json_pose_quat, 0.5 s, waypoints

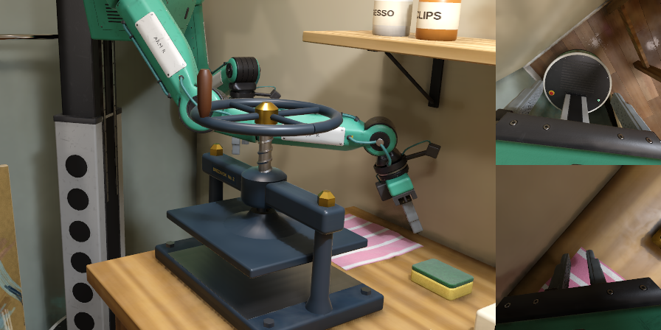R 766 -294 849, 44 5 -90, 11 -99 0, 26. L 309 46 905, 0 0 -100, 0 -100 0, 110. Camera 648 -1525 1306, -19 94 -27, 98 21 3
{"right": {"position": [0.766, -0.294, 0.849], "rotation": [0.013, -0.973, -0.053, -0.226], "gripper": 0.026}, "left": {"position": [0.309, 0.046, 0.905], "rotation": [0.001, -1.000, 0.000, 0.001], "gripper": 0.110}}

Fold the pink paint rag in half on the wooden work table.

{"right": {"position": [0.770, -0.296, 0.818]}, "left": {"position": [0.310, 0.046, 0.905]}}
